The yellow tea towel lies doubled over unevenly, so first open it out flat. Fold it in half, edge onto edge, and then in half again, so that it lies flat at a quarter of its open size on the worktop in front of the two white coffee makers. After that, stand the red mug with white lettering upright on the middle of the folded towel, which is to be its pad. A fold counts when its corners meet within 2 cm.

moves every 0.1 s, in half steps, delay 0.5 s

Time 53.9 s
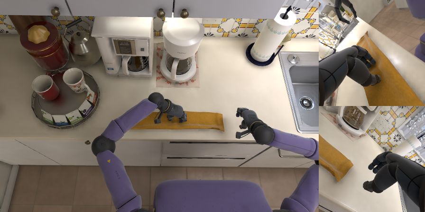C566 R597755343502599512500488599036t516514605i526566606m507566606e669732293 L526777353500600500400500501032t517485606i526438606m507438606e451732305

Lt500494500i500504500m500504500
Li500504500m500504500
Lt500496500i500504500m500504500
Lt500495500i500504500m500504500
Lt500494500i500504501m500504501
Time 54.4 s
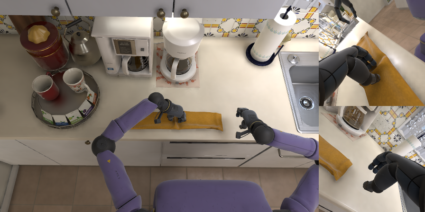C566 R597755343502599512500488599036t516514605i526566606m507566606e669732293 L526777353499600501400499501023t517481606i526443606m507443606e451732305

Li500504501m500504501
Lt500494500i500504500m500504500
Lt500494500i500505500m500505500
Lt500494500i500505500m500505500
Lt500494500i500505500m500505500
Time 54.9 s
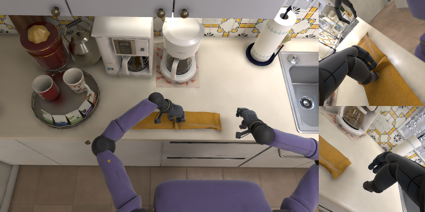C566 R597755343502599512500488599036t516514605i526566606m507566606e669732293 L526777353500600501400500501012t516477606i526449606m507449606e451732305

Lt501497499
Lt502483494i500509495m500506497
Lt503471488i500517490m500510495
Lt505464482i500521486m500513493
hold
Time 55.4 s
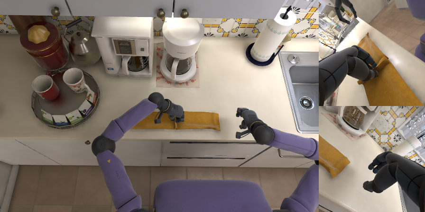C566 R597755343502599512500488599036t516514605i526566606m507566606e669732293 L526776353500600501400500501001t516471606i526455607m507455607e451732305

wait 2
L500476498500500498500e502488500
L501446498501500494500e502476500
L503424497500500492500e501472498
L503422495500500492500
L506424499500500492500
L508426500500500492500
L515426501500500492500
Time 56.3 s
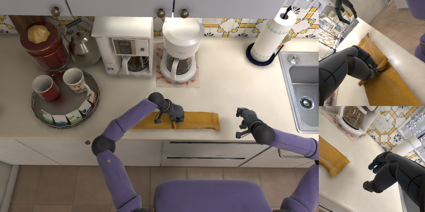C566 R597755343502599512500488599036t516514605i526566606m507566606e669733293 L526775353500600500400500502000t516470606i526456607m507456607e451731305

L516428500500500492500e517474502
L520432499500500490500e519474504
L522432499500500490500
L525430500500500490500
L527426502500500490500
